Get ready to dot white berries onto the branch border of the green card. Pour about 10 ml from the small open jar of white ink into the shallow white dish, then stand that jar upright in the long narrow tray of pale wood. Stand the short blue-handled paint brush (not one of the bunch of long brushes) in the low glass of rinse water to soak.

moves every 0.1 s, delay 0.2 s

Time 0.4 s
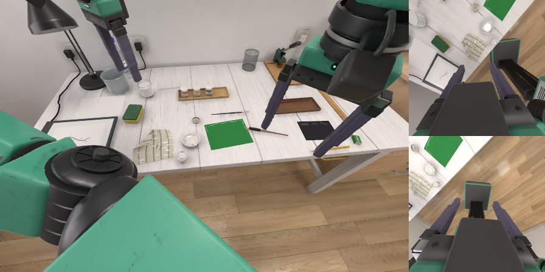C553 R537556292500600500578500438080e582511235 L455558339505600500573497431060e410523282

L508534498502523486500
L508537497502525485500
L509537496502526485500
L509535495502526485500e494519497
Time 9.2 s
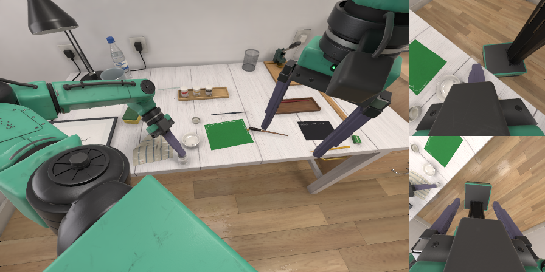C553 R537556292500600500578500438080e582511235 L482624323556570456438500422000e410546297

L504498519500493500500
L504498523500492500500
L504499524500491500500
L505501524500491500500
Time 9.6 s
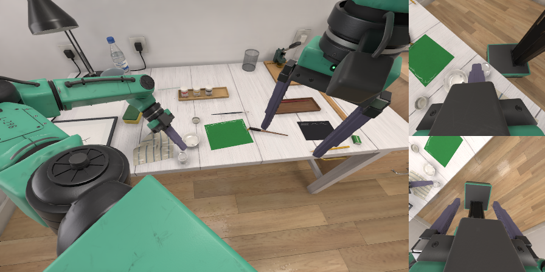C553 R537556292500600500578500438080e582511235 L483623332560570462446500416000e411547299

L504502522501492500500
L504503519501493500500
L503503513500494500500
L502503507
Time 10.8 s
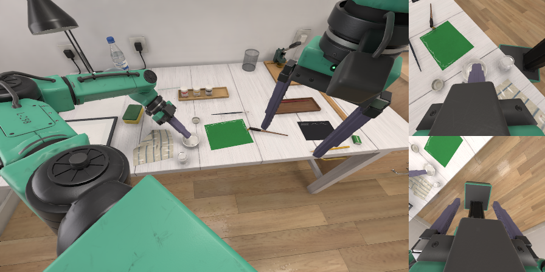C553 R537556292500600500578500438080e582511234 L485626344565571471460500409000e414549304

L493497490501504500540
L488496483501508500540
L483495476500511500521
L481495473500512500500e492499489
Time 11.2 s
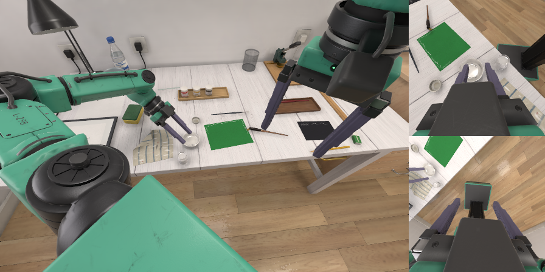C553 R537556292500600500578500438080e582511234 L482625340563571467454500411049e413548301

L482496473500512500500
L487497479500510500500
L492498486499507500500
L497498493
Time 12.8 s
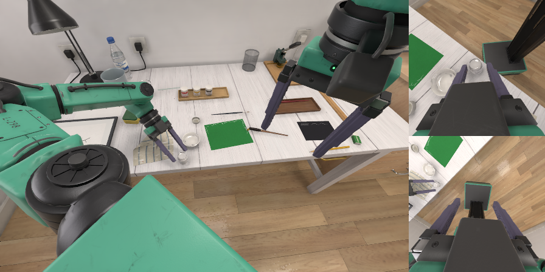C553 R537556292500600500578500438080e582511235 L479631324555570455437499422047e411548299

L504504496
L502502497
hold
hold
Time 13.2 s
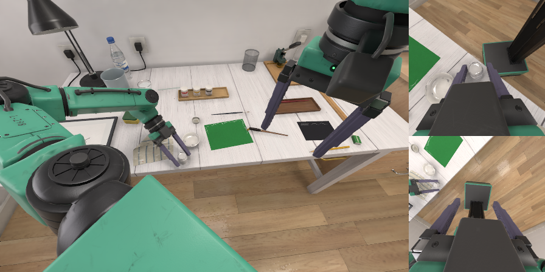C553 R537556292500600500578500438080e582511235 L481633322555570455438500422047e411548300

hold
L500499499501500500497
hold
L500499499500500500500
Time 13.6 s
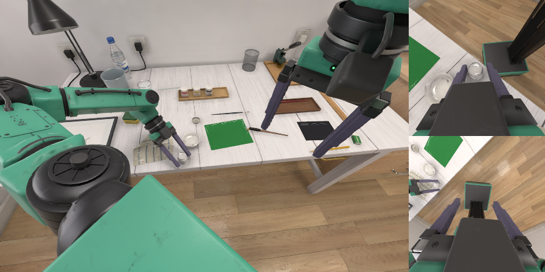C553 R537557292500600500578500438080e582511235 L482633322555571456438500422047e411548300

L500499499500500500497
hold
L501499499500500500497
hold
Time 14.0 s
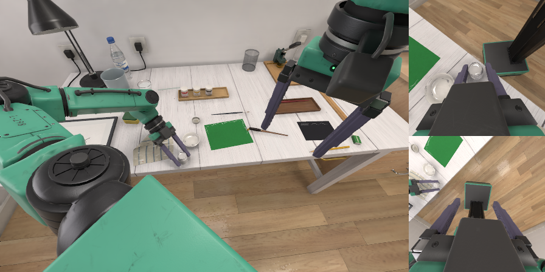C553 R537557292500600500578500438080e582511235 L482633322555571456438500422041e411548300

L500499499500500500497
hold
L500499498500500500497
hold
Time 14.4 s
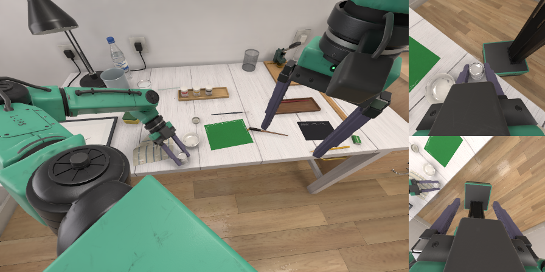C553 R537557292500600500578500438080e582511235 L482633322555570456438500422035e411548300

L500499499500500500497
hold
hold
hold
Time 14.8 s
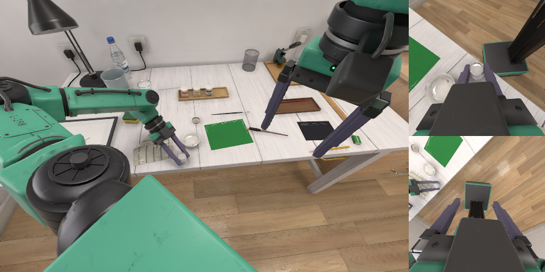C553 R537556292500600500578500438080e582511235 L482633322555570455438500422032e411548300

hold
L500500499500500500497
hold
L500498499500500500490
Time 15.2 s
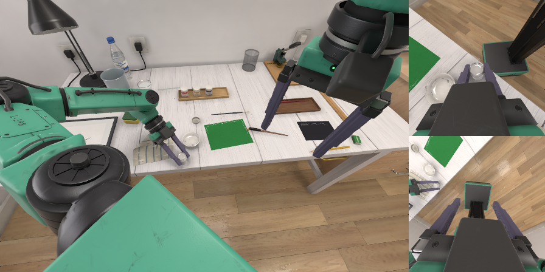C553 R537556292500600500578500438080e582511235 L482633322555570455438500422032e412548300

L500496499500500500490
L500493499501500500490
L500488499
L500485499
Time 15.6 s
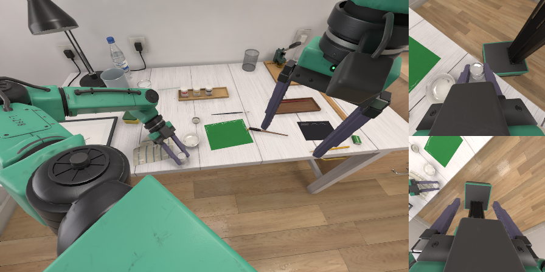C553 R537557292500600500578500438080e582511234 L482632322555570456438500422031e411548299

L500484499
L500486499
L500490499
L500494499
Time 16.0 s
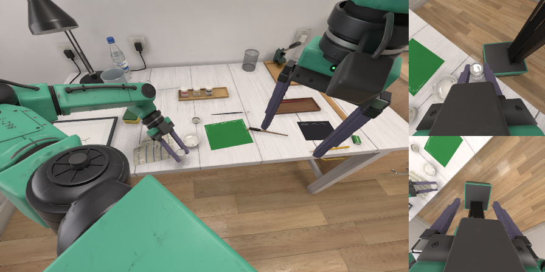C553 R537556292500600500578500438080e582511235 L481626322555571456438500422031e410546296

hold
L500499499
hold
hold
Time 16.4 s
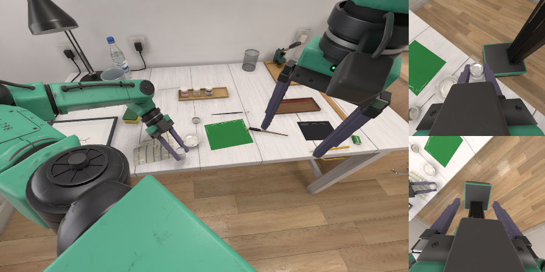C553 R537557292500600500578500438080e582511235 L481624322555571456438500422031e409546296

hold
hold
hold
hold
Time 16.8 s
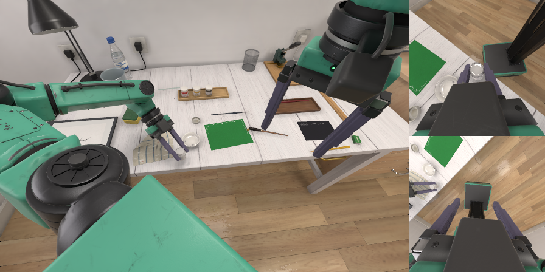C553 R537557292500600500578500438080e582511235 L481625322555571456438500422031e409546296

L500498502500499500500
L501496506500498500500
L503496511500496500500
L504497516500494500500
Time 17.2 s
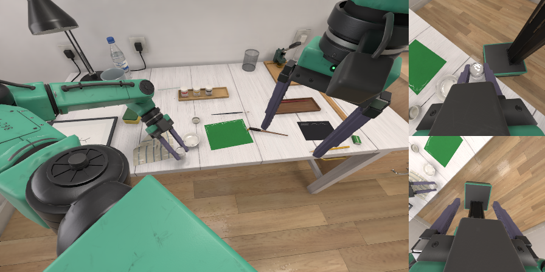C553 R537556292500600500578500438080e582511235 L482624324556570457439500421031e410546296

L504498521500492500500
L503499524500491500500
L503500525500491500500
L503501525501491500500
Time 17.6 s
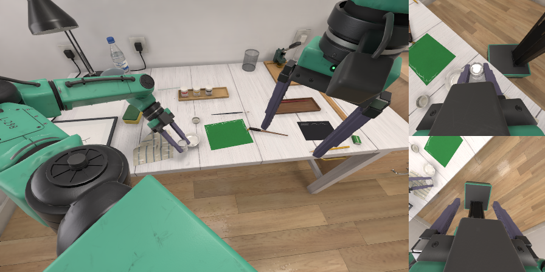C553 R537557292500600500578500438080e582511235 L483623333561570462448499415031e411547299

L503502522501492501500
L503503517501494500500
L503503510501496500500
L502502505500497500500
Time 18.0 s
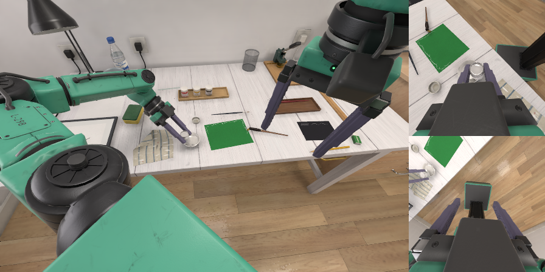C553 R537556292500600500578500438080e582511234 L484625343564570470458500409031e413549303

hold
hold
hold
hold
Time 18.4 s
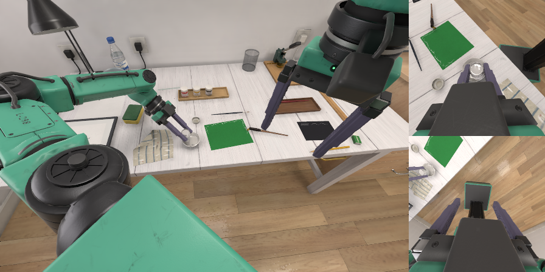C553 R537556292500600500578500438080e582511234 L485626344565570471460500408031e414549303

hold
hold
hold
hold
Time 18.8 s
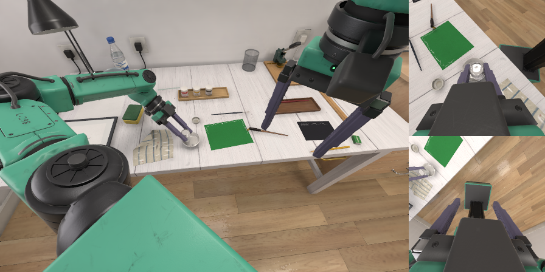C553 R537556292500600500578500438080e582511234 L485626344565570471460500408031e414549303

L500499499500500502500
L500499499500500505500
L499498499500500509500
L498497499500500513500
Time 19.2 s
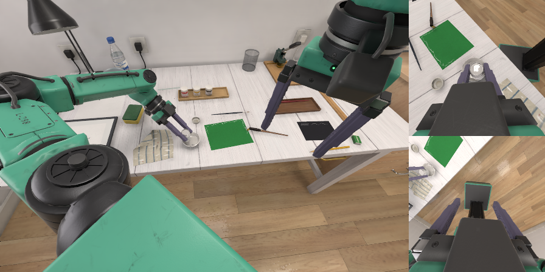C553 R537556292500600500578500438080e582511234 L485626344563573471460498408031e414549303

L497497499500500516500
L497498499500500517500
L497499499500501518500
L498499499500501517500
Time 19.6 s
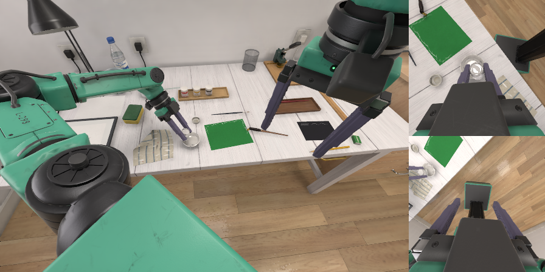C553 R537556292500600500578500438080e582511235 L483625344545585471462489408031e415549305

L498499499500500516500
L498498499500500516500
L498498498500500515500
L499499498500500514500
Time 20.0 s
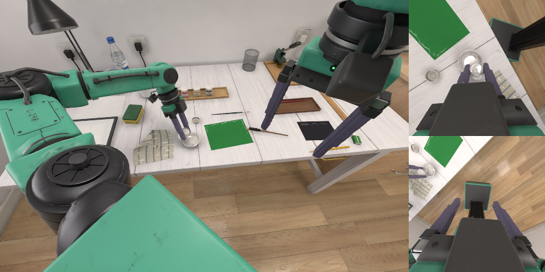C553 R537557292500600500578500438080e582511234 L482625344522593470465479409031e419550310

L499500499500500514500
L499500499500500515500
L499500499500500515500
L499500499500500514500
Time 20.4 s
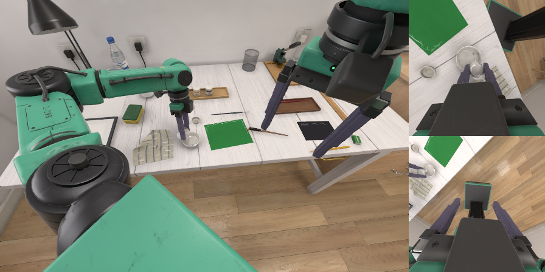C553 R537556292500600500578500438080e582511234 L482625344501595470471472409031e425553315

L498500498500500512500
L499500498500500511500
L499499498500500508500
L500499499500500505500
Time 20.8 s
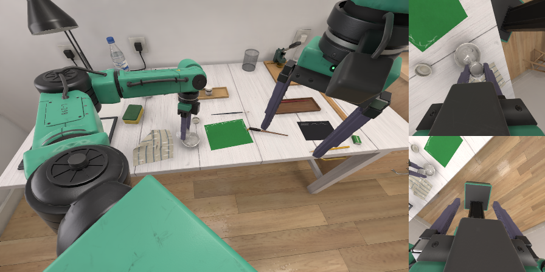C553 R537556292500600500578500438080e582511234 L481626344483594469477466409031e431555319

L500499499
hold
hold
hold
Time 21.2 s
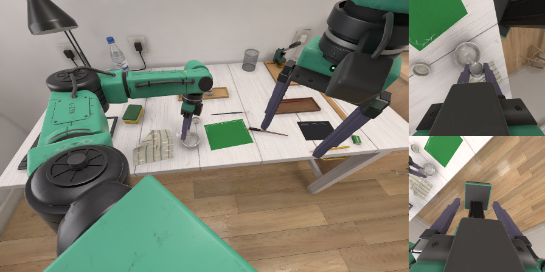C553 R537556292500600500578500438080e582511234 L481626344479593469478465409031e433556320

hold
hold
hold
L500499499500500497500
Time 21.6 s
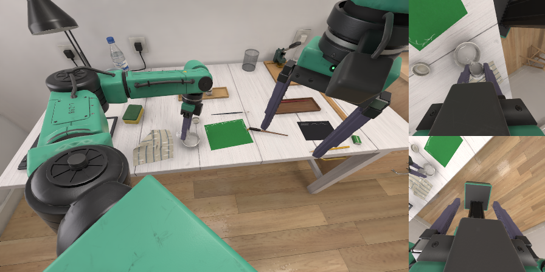C553 R537556292500600500578500438080e582511234 L481626344479593469478465409031e433556320

L501498499500500494500
L502498498500500489500
L502498498500500484500
L502498499501500479500
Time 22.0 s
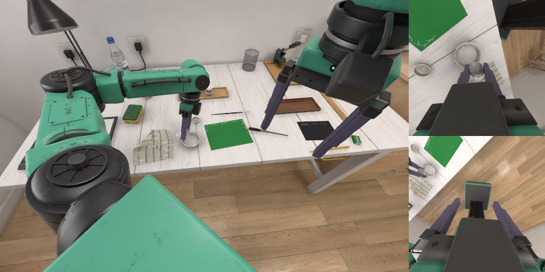C553 R537557292500600500578500438080e582511234 L481625344488594469475467409031e430555318

L502497499501500476500
L503497499500500475500
L503497499500500475500
L503496499500500475500
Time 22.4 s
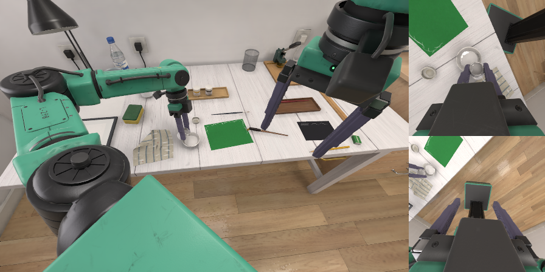C553 R537556292500600500578500438080e582511235 L482625344520593470466478409031e420551310

L504494500501499475500e487497485
L506492502501498477500e490500488
L506491505501496480500
L508490511501492485500
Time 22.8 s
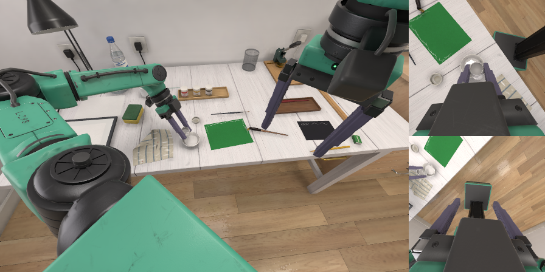C553 R537556292500600500578500438080e582511234 L484622345553580472461493408031e414548303

L511489516501487490500
L513489522501483495500
L513489526501480498500
L514490527500479500500
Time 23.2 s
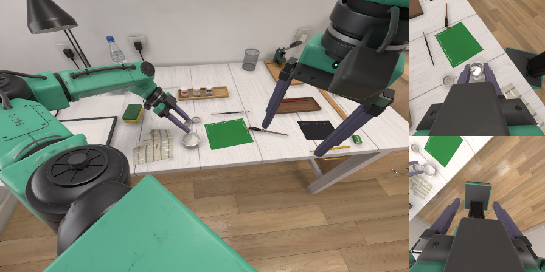C553 R537556292500600500578500438080e582511234 L489618352569571484478500402031e413548302

L514491527500479500500
L514494526501479500500
L514496526501479501500
L514497527500479500500
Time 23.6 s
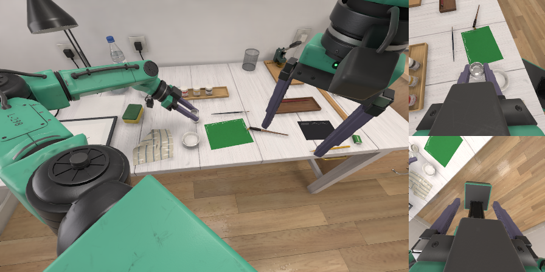C553 R537556292500600500578500438080e582511234 L494615365571571506509500400031e413547302

L514497528500478500500
L514498527501478500500
L514498525501479500500
L512498524501479500500
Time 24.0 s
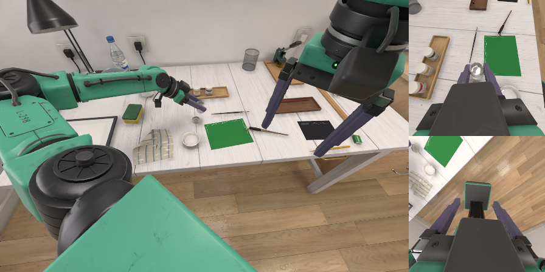C553 R537556292500600500578500438080e582511234 L500614377565571528540499408031e416548306

L510499525501479500500
L510499526501478500500
L510499526501478500500
L510498526501478500500e520510517
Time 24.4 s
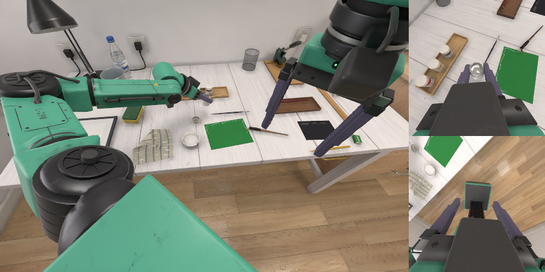C553 R537556292500600500578500438080e582511234 L505614389553571546566499425031e421553311

L510498525501478500500
L511497525501479500500
L512498524501479500500
L512497525501478501500
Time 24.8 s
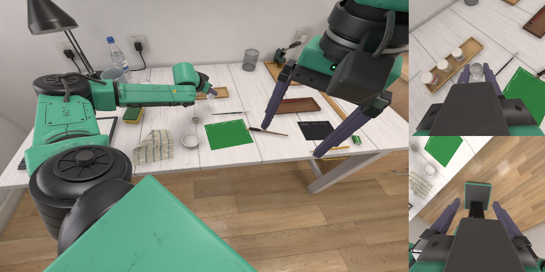C553 R537556292500600500578500438080e582511234 L510615400536571560586499449031e430558319

L511497525501478501500
L510498525501478500500
L510498524501479500500
L509499522501480501500
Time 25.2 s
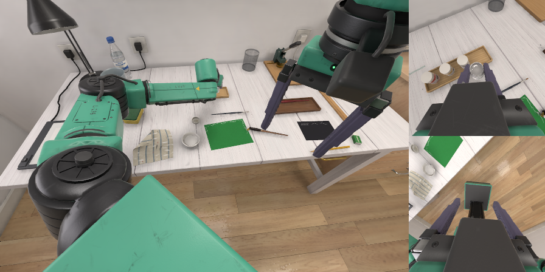C553 R537556292500600500578500438080e582511234 L514615411515571568598499479031e447564325

L508503520501481501500
L507508516501485501500
L505512511501490501500
L502513506501494500500
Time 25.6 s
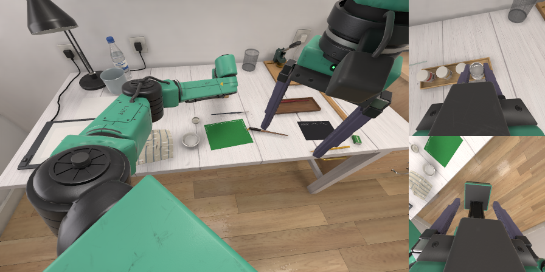C553 R537556292500600500578500438080e582511234 L518617421496571570600500506031e467567327

L501514502
L500511501
L500507500
hold
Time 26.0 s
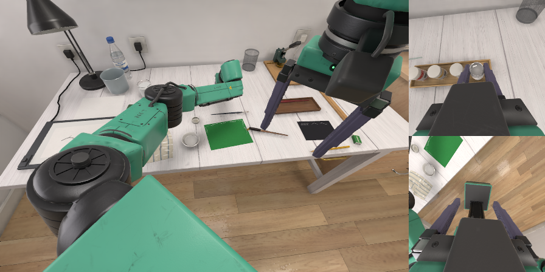C553 R537556292500600500578500438080e582511234 L519623423493571570599500511031e476569325

L500500498
hold
hold
hold
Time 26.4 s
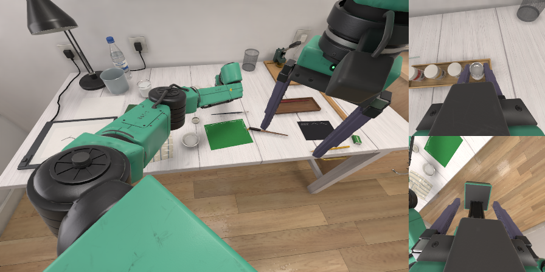C553 R537556292500600500578500438080e582511234 L519625424493571570599500511031e477570325

hold
hold
L499498497
hold
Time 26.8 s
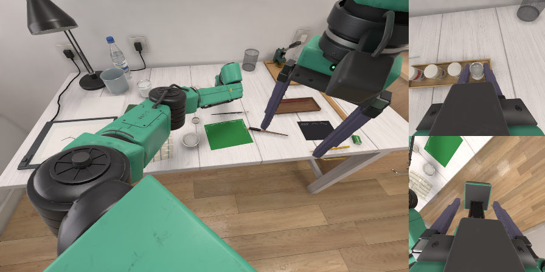C553 R537556292500600500578500438080e582511234 L519625424493571570599500511031e477570325

L499498498
hold
hold
L501499499
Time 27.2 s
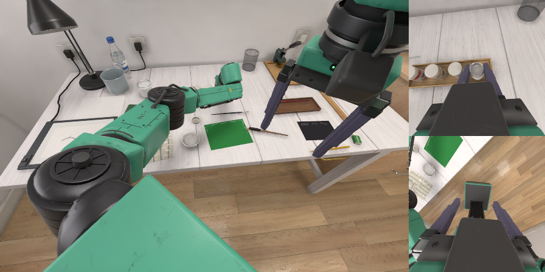C553 R537556292500600500578500438080e582511234 L519625423493571570599500511031e476570325

L502501500
L503504501
L504507502
L503509501
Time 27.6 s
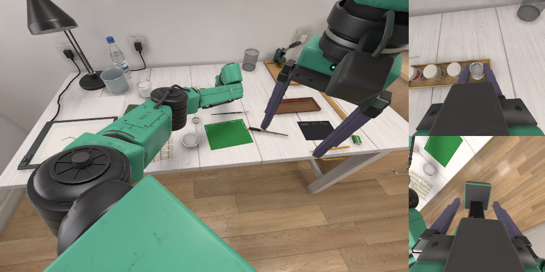C553 R537556292500600500578500438080e582511234 L520626424493571570599500511031e480570324

L502509499
L501508498
L500505497
L499501497
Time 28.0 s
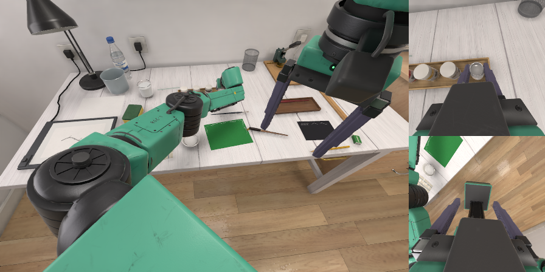C553 R537556292500600500578500438080e581511234 L521631425493571570599500511031e489572320

L498500497
hold
hold
L498500497500500500515
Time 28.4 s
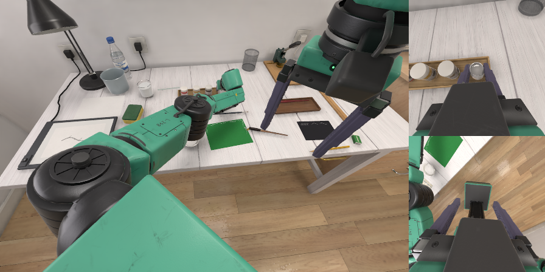C553 R537556292500600500578500438080e582511235 L521631425493571570599500511031e491572319

hold
hold
L499499498
L499499497
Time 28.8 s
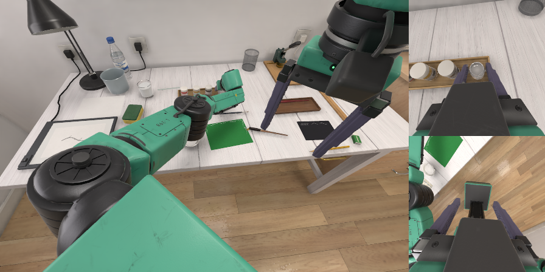C553 R537556292500600500578500438080e582511234 L521632425493571570599500511046e491572319

L500499493499500501500e491500505
L500491493e478500510
L500480492501500500500e469499513
L499473490e468497511
